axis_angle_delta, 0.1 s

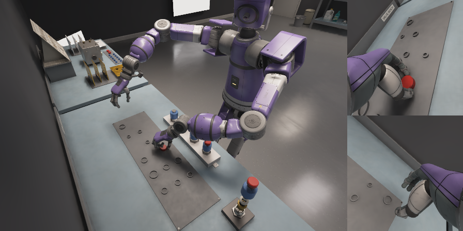R 591 -300 162, -1 0 -100, 98 17 -1, 50, tips 15 14 124, 24 80 126, 7 79 126, -10 40 66. L 512 -7 17, 0 0 -100, -71 70 0, 32, tips 15 -22 124, 24 -68 125, 7 -69 125, -10 -40 66. Base. Camera 814 573 789, -41 -64 -65, -83 55 -2

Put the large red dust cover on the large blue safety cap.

right position: 0.0 0.0 0.0; gripper: 5.0; thumb: 0.0 -0.1 0.0; index: 0.0 0.0 0.0; middle: 0.0 0.0 0.0; ring: 0.0 0.0 0.0
left position: 0.0 0.0 0.0; gripper: 1.4; thumb: 0.2 -1.9 -0.4; index: -0.1 0.9 -0.2; middle: -0.1 0.7 -0.3; ring: 0.0 0.0 -0.3
base: 0.0 0.0 0.0
